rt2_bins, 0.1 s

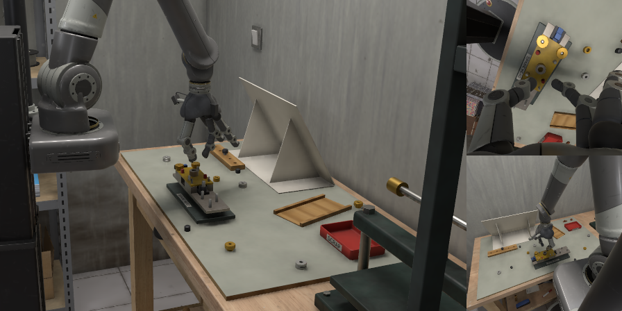R 404 147 150, 0 1 -100, 84 55 1, 28, tips 0 -27 176, 30 120 161, 0 24 178, -30 119 162. Base. Camera 55 -1498 707, 25 91 -32, 97 -25 3

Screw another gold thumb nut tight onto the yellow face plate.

0 127 111 127 128 128 128 208 128 128 128 128 128 128 128 128 128 128 129 127 128 128 128
